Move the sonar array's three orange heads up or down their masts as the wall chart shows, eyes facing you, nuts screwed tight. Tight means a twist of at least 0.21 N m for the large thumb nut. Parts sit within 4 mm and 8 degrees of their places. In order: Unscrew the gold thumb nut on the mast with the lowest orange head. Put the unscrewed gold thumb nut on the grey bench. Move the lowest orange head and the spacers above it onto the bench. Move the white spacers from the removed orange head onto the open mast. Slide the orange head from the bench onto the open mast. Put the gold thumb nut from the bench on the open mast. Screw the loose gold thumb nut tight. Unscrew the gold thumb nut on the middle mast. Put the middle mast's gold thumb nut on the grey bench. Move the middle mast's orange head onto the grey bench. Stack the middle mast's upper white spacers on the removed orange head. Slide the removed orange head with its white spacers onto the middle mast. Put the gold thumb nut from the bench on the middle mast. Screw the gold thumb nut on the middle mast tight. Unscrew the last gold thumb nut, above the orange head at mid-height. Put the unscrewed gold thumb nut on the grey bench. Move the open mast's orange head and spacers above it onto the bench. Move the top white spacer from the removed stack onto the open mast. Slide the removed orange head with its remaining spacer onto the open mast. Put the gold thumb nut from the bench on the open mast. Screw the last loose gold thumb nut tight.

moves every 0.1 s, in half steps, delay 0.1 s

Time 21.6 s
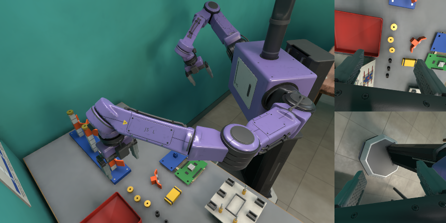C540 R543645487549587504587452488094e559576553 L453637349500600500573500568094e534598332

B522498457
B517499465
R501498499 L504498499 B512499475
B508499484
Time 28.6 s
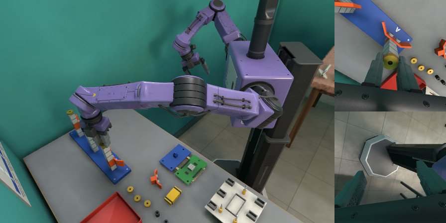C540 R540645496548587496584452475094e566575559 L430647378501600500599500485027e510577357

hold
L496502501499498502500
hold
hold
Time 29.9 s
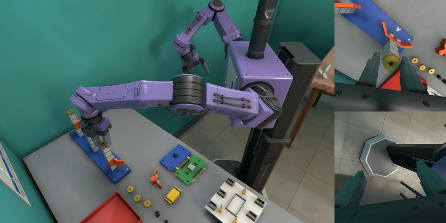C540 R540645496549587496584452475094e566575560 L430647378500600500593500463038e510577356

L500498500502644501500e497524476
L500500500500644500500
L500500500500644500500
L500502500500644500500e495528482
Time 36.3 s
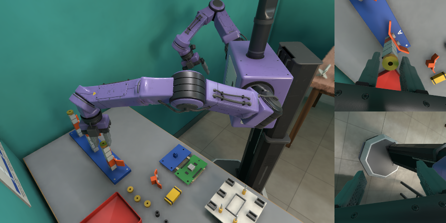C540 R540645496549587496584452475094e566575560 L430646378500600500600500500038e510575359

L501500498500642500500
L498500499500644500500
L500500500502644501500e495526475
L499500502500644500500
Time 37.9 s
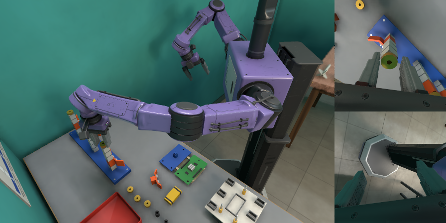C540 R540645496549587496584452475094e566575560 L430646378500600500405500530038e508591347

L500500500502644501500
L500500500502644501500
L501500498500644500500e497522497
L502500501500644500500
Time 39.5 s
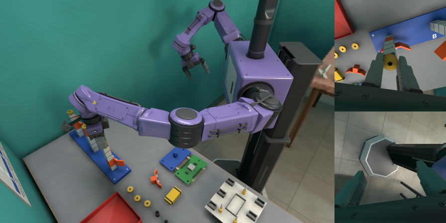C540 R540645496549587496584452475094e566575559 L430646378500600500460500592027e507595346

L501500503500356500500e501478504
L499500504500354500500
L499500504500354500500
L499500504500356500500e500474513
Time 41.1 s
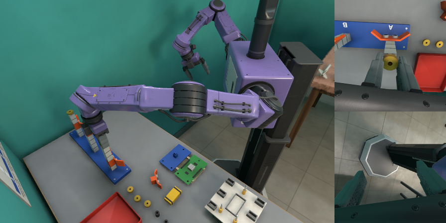C540 R540645496548587496584452475094e567575560 L431646378501600500570500428027e509579354

L494500498498364499500
L496500499500404500500
L496500499499450502500
hold
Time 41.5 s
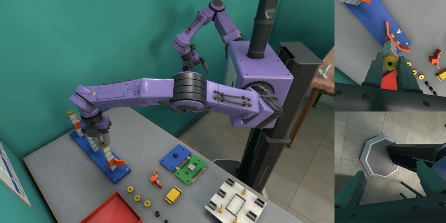C540 R540645496548587496584452475094e566575560 L430646378500600501600500500027e510575359

hold
hold
L496500499500550500511
L497500497500598500500
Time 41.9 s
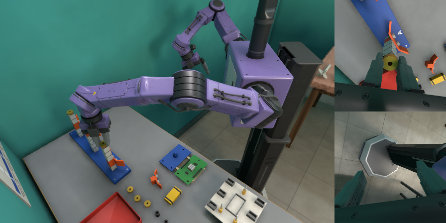C540 R540645496549587496584452475094e566575560 L430646378500600500600500507027e510575359

L499500497500636500500e497522472
L500500500499644502500
L500500500499644502500
L500500500500644500500e499526477
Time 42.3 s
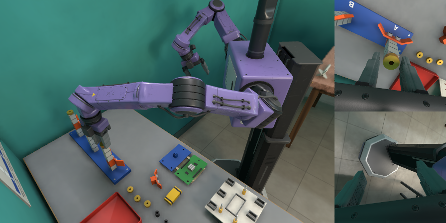C540 R540645496549587496584452475094e566575560 L430646378500600500582500443038e510578355

L500500500500644500500
L500500500500644500500
L500500500500644500500e497524482
L500500500500644500500
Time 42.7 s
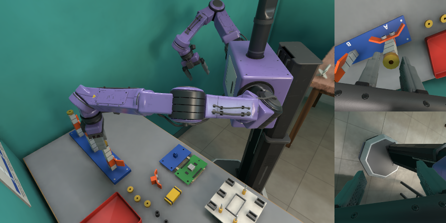C540 R540645496549587496584452475094e566575560 L430646378500600500510500400038e509582352

L500500500500644500500
L500500500500644500500e497528484
L500500500500644500500
L500500500500644500500
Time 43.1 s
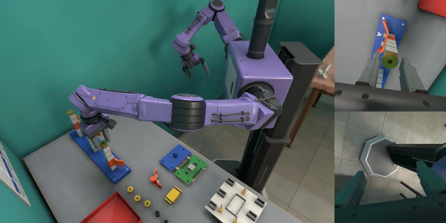C540 R540645496549587496584452475094e566575560 L430646378500600500430500429038e508586349

L500500500500644500500
L500500500500644500500e497528491
L500500500500644500500
L501500498500644500500
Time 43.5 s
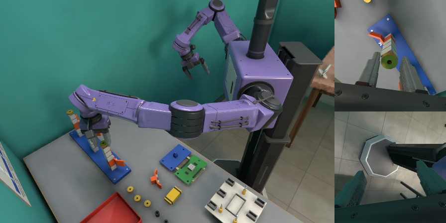C540 R540645496549587496584452475094e566575560 L430646378500600500400500508038e508590347

L500502500500644500500
L500500500500644500500e497524495
L500500500502644501500
L500500500502644501500
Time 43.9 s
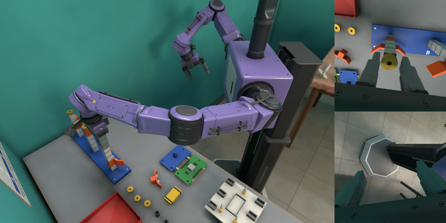C540 R540645496549587496584452475094e566575560 L430646378500600500442500582038e507594346

L500500500502644501500e497522497
L500500500500644500500
L500500500500644500500e498528499
L500500500499630502462
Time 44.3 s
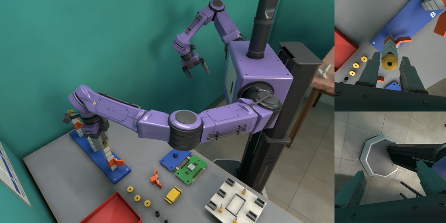C540 R540645496549587496584452475094e566575560 L430646378501600500526499597038e507598346

L502500501500548500500
L500500500500454500500
L501500498500384500500e503482499
L501500498500360500500
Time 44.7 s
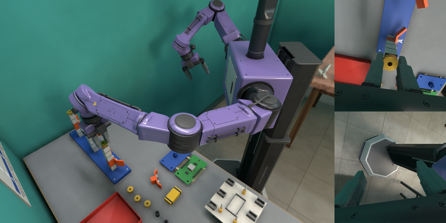C540 R540645496549587496584452475094e567575560 L430646378500600500561500579027e507600345

L500500500500354500500
L502500501500354500500e501476503
L502500501500356500500
L501500503500356500500e501480504
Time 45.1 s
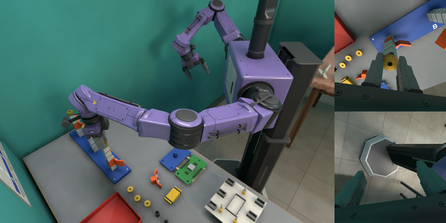C540 R540645496549587496584452475094e566575560 L430646378500600500480500598027e507596345

L501500503500356500500
L501500504501356498500
L501500504501356498500e501478509
L501500504500354500500
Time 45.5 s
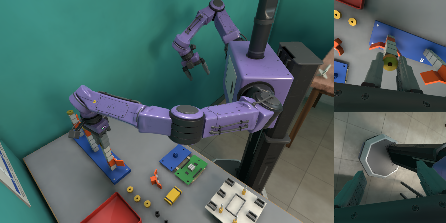C540 R540645496549587496584452475094e566575559 L430646377500600500412500548027e508592346

L498500506500354500500
L498500506500356500500e502476513
L496500505500356500500
L496500505500356500500e502482513
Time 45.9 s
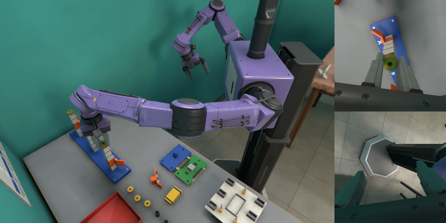C540 R540645496548587496584452475094e566575559 L431646377500600500407500463027e508588348

L494500504500354500500
L494500504502356501500
L492500504500356500500e505476518
L493500502499356502500
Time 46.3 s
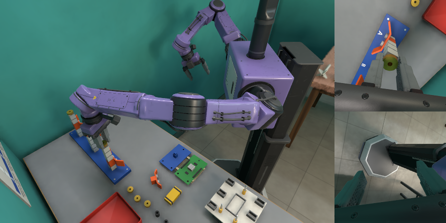C540 R540645496548587496584452475094e567575559 L431646378501600500469500405027e509584350

L493500502499354502500
L493500502499354502500e504476520
L492500499499356502500
L492500499499356502500
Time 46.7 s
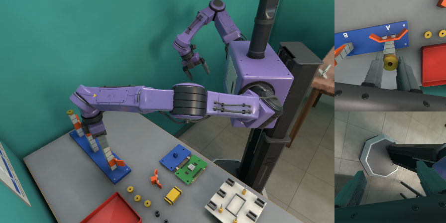C540 R540645496548587496584452475094e566575560 L431646378501600500553500415027e509579354

L494500498497356501500e502478526
L494500498498362499500
L494500498498404499500
L497500497500450500500
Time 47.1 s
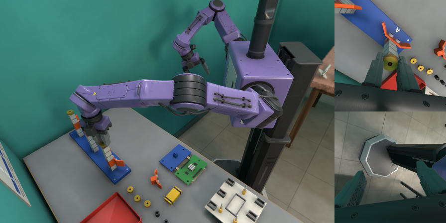C540 R540645496548587496584452475094e567575560 L430646378500600500599500485027e510576358

L497500497
hold
hold
L498500499500500500500
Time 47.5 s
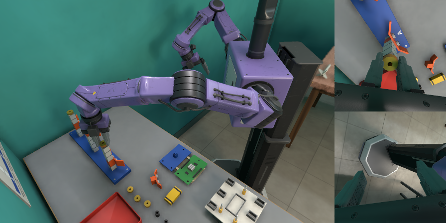C540 R540645496549587496584452475094e566575560 L430646379500600501600500507027e510575359

hold
hold
hold
L500500500500500500500
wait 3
L499500497500552500511
L497500497499602502500
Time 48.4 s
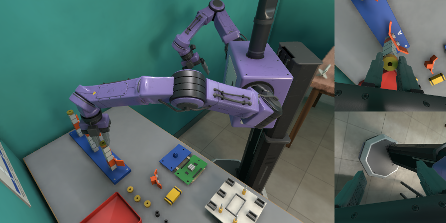C540 R540645496549587496584452475094e566575560 L430646379500600501600500508027e510574359

L499500497500638500500e496522473
L499500497500644500500
L501500498500646500500
L500500500500646500500e499524477
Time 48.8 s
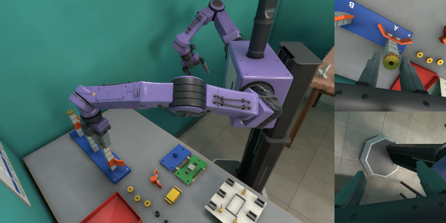C540 R540645496549587496584452475094e566575560 L430646378500600500582500443038e510577356

L501500503500646500500
L500500500500646500500
L500500500500646500500e496528480
L501500498500646500500
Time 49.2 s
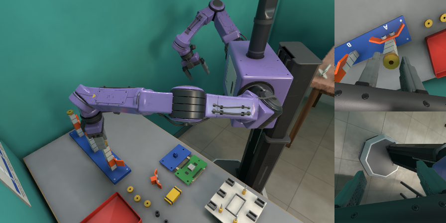C540 R540645496549587496584452475094e566575560 L430646378500600500508500400038e509581352

L500500500500646500500
L500500500502644501500
L499500502500646500500e498526487
L500500500500646500500
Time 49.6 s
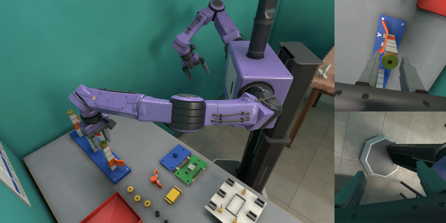C540 R540645496549587496584452475094e566575560 L430646378500600500428500431038e508586349

L500500500500646500500
L500500500500644500500e497526491
L500500500500644500500
L500500500500646500500
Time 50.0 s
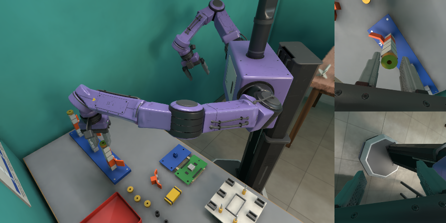C540 R540645496549587496584452475094e566575560 L430646378500600500401500512038e508590347

L500500500500646500500e497524495
L500500500502646501500
L500500500502646501500
L501500498502630501462e497520495
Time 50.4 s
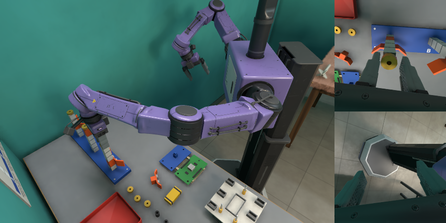C540 R540645496549587496584452475094e566575560 L430646378501600500446500584038e507594346

L501500498499548502500
L499500502500452500500
L499500502500382500500e501484503
L499500502500358500500
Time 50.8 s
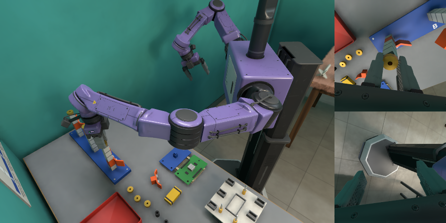C540 R540645496549587496584452475094e566575560 L430646378500600500483500599027e507596346

L499500502500354500500
L499500502500354500500e503478505
L499500502500354500500
L499500504500354500500
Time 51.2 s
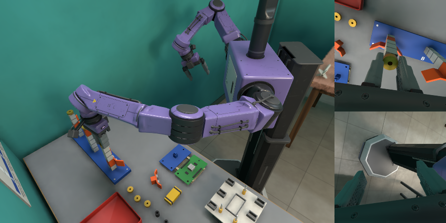C540 R540645496549587496584452475094e566575560 L430646378500600500414500551027e508592346

L499500504500354500500e503476509
L497500503500352500500
L497500503500352500500
L497500503500352500500e501476515
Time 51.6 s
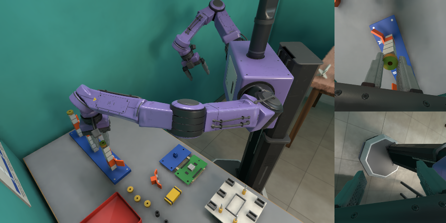C540 R540645496548587496584452475094e566575560 L430646378500600500406500467027e508588347

L497500503500354500500
L495500503500354500500
L495500503500354500500e502476520
L495500503500352500500
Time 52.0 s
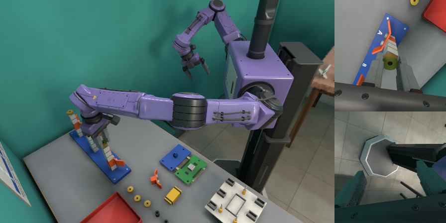C540 R540645496548587496584452475094e566575559 L431646378500600500466500406027e509583350

L495500503500354500500
L496500501499354502500e504476520
L496498501499354502500
L496498501499354502500
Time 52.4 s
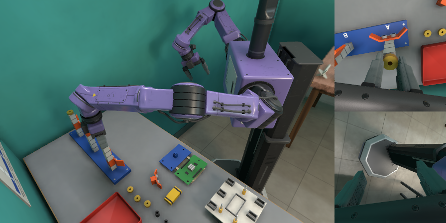C540 R540645496548587496584452475094e566575560 L430646378501600500551499414027e509579354

L496496501499354502500e505478525
L496494499499362502500
L496494499499402502500
L498496499499448502500
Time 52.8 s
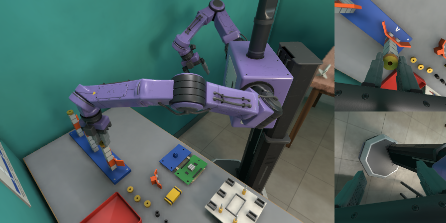C540 R540645496549587496584452475094e567575560 L430645378501600500599499484027e510576358

L498498499
hold
hold
L501484503500504500500
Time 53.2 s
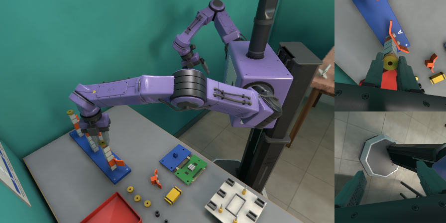C540 R540645496549587496584452475094e567575560 L430645378500600500600500507027e510574359

L506472506500512500500
L522470524500538500500
L541482541500570500500e520476477
L560492560500598500500e525476468
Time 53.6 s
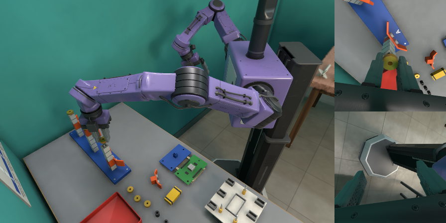C540 R540645496549587496584452475094e566575560 L432641380500600500600500494027e511572359

L570498569501616498500e524482464
L570506569501624498500e517492468
L565516565501626498500e508504469
L554538555501626498500e499520472
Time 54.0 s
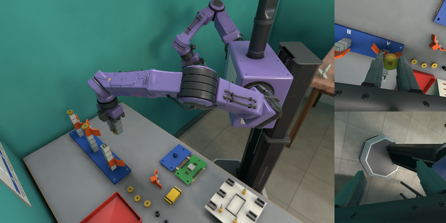C540 R540645496549587496584452475094e566575560 L444641392500600500573500432027e516569353

L541560543501624498500e488536473
L525586525501624498500e479554474
L513608513501622498500e472570476
L505622504502622501500e471580480
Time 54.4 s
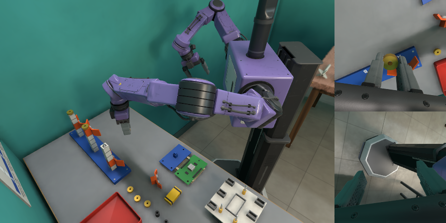C540 R540645496549587496584452475094e566575560 L450652399500600500506500400027e514574349

L502626501502618501500e471584484
L500624500502602501500e476580490
L500620500499582502500e477574499
L500600500499550502500
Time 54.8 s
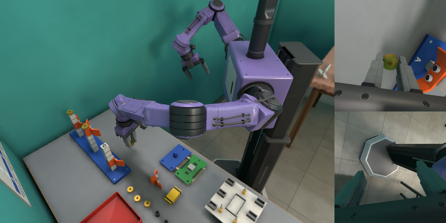C540 R540645496548587496584452475094e567575560 L451674399501600500442501418027e509588346

L502578501
L500550500
L501532498
L500516500502500501500
